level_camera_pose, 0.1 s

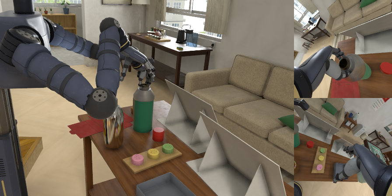R -27 321 987, 0 100 0, 98 0 20, 96, tips 15 -12 123, 21 106 124, 4 106 125, -13 107 122, -28 104 102. L 7 483 1357, 0 100 0, -53 0 -85, 47, tips 14 -15 124, 25 -78 125, 6 -77 125, -10 -43 56, -22 -42 51. Camera 749, 2 38 93, 100 -5 0
R493580497500600500598500520096t500500500i500500500m500500500r500500500l500500500 L502621589500600500447500415047t500500500i500500500m500500500r500500500l500500500

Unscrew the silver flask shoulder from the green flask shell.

L502621589499600500448500415049t498502500i500499500m500498500
